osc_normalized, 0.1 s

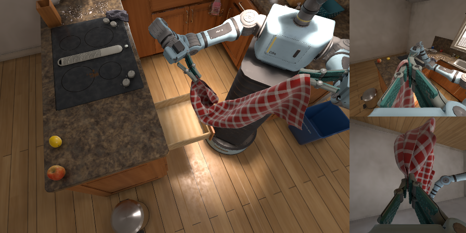R 482 -297 1385, 38 86 -34, -92 40 0, 3. L 480 7 1553, 7 -98 -21, -99 -10 14, 2. Camera 923 -159 1970, -39 -20 -90, -45 89 0

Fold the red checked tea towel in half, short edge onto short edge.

[0.000, 0.000, 0.000, 0.000, 0.000, 0.000, 0.99, 0.000, 0.000, 0.000, 0.000, 0.000, 0.000, 1.00]
